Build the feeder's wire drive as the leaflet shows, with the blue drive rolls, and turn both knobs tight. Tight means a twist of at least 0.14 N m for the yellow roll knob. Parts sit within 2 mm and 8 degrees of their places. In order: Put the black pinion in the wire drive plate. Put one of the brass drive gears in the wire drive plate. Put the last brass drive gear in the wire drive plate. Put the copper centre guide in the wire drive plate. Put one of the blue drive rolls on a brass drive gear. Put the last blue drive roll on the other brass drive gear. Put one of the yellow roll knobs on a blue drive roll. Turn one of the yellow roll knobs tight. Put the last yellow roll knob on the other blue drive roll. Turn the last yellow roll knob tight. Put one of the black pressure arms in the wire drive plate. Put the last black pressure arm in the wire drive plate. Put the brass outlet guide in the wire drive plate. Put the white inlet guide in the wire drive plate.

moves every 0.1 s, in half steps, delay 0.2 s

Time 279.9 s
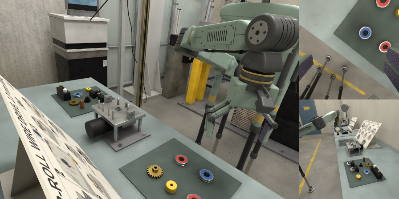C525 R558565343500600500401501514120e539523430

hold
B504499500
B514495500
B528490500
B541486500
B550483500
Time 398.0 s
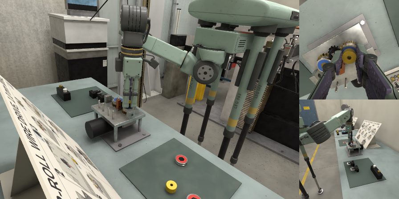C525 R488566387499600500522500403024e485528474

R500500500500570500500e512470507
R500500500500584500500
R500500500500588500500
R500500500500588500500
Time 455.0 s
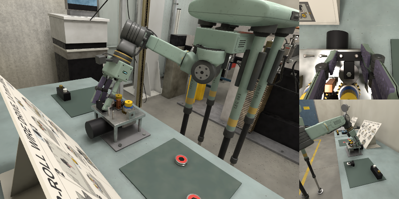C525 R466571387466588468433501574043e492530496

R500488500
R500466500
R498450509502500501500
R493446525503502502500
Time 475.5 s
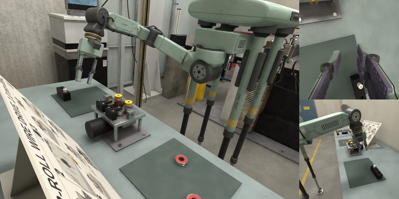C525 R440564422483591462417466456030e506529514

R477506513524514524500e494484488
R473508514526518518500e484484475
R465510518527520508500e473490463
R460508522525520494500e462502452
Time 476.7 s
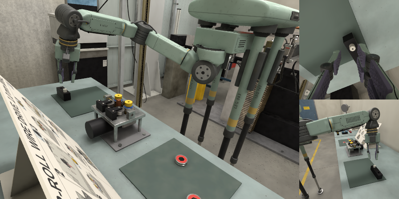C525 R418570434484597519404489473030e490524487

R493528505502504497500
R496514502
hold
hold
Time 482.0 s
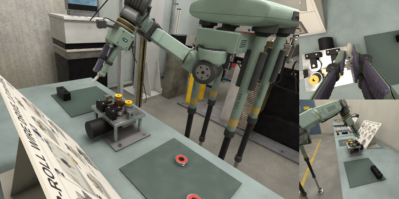C525 R465547399458588478448497585013e499519498

B459531500
B454535500
B450538500
B448539500
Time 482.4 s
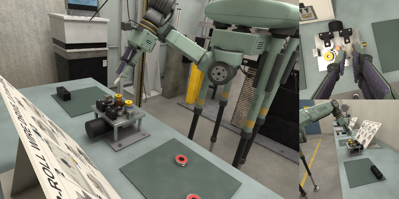C525 R485546399458588478448497585013e517519499

B448539499
B450538499
R500500500 B454535500
B459531500
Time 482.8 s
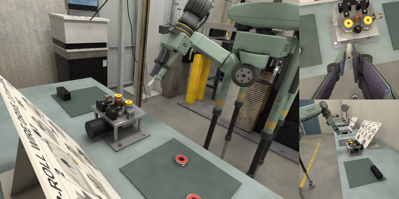C525 R514546400458588478448496585013e546519499

B466526500
B473520500
B482513500
B491507500
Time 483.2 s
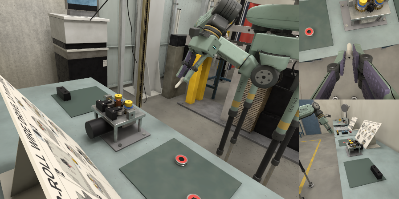C525 R536546401457588478448496585013e569519500

hold
hold
hold
hold
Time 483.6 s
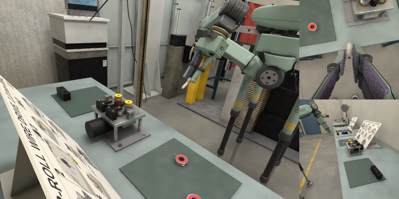C525 R540546401458588478448496585013e575519500

hold
hold
R498500499
R492498491503506505500
R484498482507514511500e486488466
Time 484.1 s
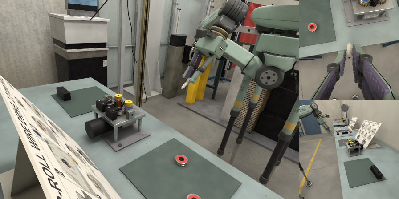C525 R540546401458588478448496585013e575519500

R477496474509520515500e476488443
R472496468512526517500e481474431
R469494465512528520500e485466422
R467492464513528523500e482480414
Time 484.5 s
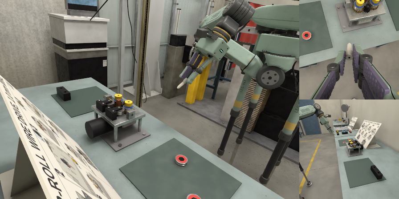C525 R535546397449585488459488590013e572517493

R466494463513528523500e484484411
R467496464514528521500e493478410
R469496462514528521500
R469498462514528521500
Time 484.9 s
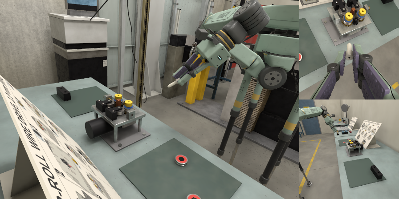C525 R528545389436577509482474595013e569512475

R467504464513528523500
R467510464513528523500
R469516462512528520500
R469522462512528520500
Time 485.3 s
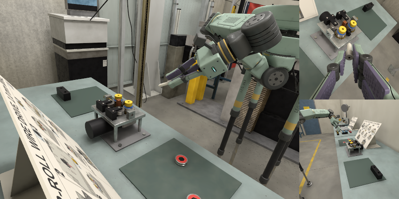C525 R521545381430564531508463593013e568509454

R469528462514528521500
R470530464514528521500e518530397
R469532462514528521500e530530391
R469532462514526521500e537540392
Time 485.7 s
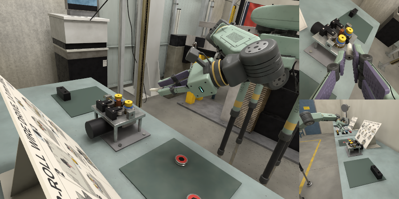C525 R514550373431549553533457584013e569514433

R470532464512524520500e540558391
R472534465512524520500e546582391
R474542474510518516500
R478552485508512512500
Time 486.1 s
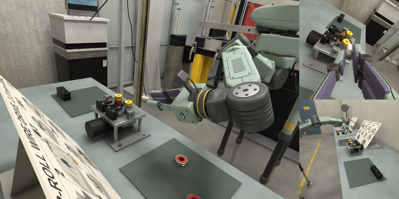C525 R507557365438533571557456570013e577523408

R479556494505508509500
R484556500503504505500
R489550504
R492534507
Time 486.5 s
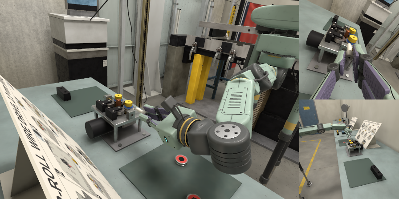C525 R503567362443524578567458562013e585544391

R496518505
R499510502
hold
hold
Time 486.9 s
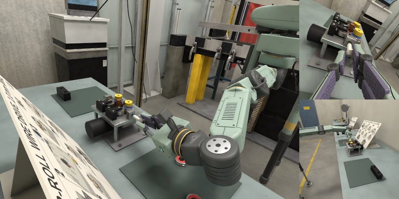C525 R502573363443523578567458561013e585549391

hold
R495500506500502500500
R492500514
R492500514
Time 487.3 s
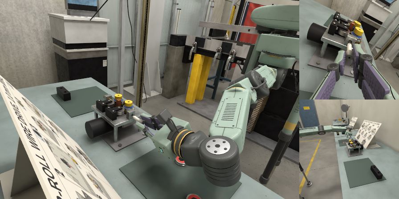C525 R502574363443524579567458561013e586549391

R490500513
R491502508
R490502510
R488500516
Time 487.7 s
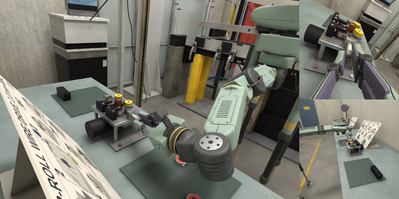C525 R499574366443524579567458561013e583548393

R485498519
R485498516
R486500514
R488500511
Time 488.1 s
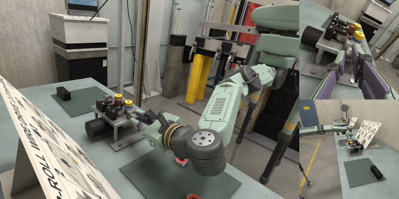C525 R497574369443524579567458561013e581547395

R491500508
R495500506
hold
hold
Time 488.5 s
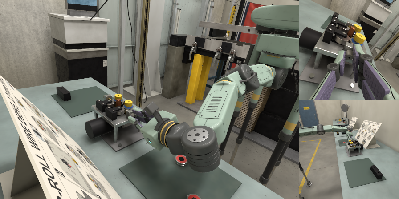C525 R495574371443524579567458561013e580546397

R495500506500502500510
R495500506500502500506
hold
hold
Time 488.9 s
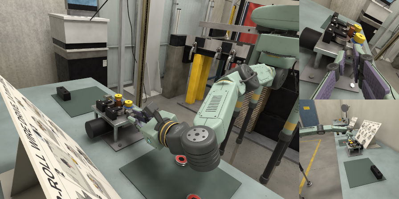C525 R495574371444524579568458561015e580546397

R499500502
R505500494
R514498486500500500540
R521482481500498500540
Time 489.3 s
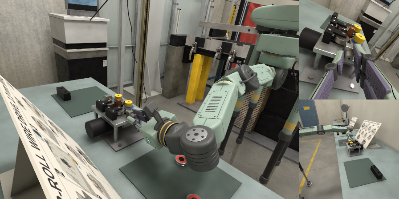C525 R495574371444524579568458560018e580547397

R522462485500500500540
R527434488498500499540
R530418488495500496539
R531416496485500490500e502420517
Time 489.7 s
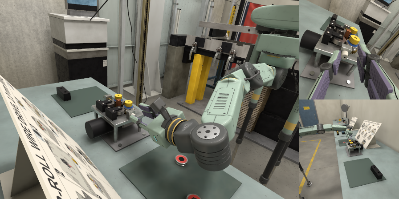C525 R499568368444524579567458561035e581544396

R530432504475500483500e499414530
R524446511473502479500e501424537
R518460512475502480500e497444536
R514474508480500484500
